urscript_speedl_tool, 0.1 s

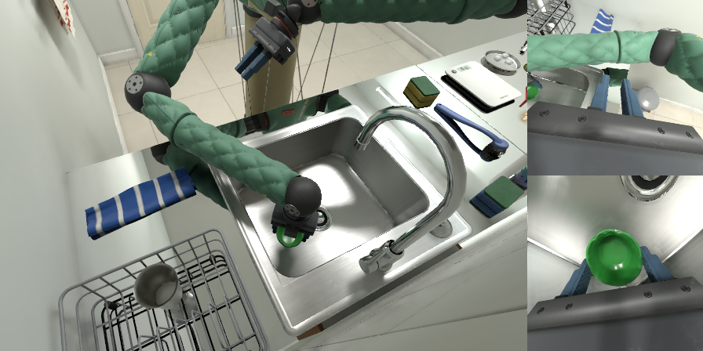R 107 737 298, 0 100 0, 96 0 -28, 74. L -29 425 587, -68 59 -44, -54 0 84, 20. Camera 806, 4 83 55, 100 -4 0

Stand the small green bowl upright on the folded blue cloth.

speedl(in_tool([0.001, -0.003, -0.184, 0.00, 0.00, 0.00]), a=5) # right
rq_move(96) # right
speedl(in_tool([0.000, 0.000, 0.000, 0.00, 0.00, 0.00]), a=5) # left
rq_move(209) # left
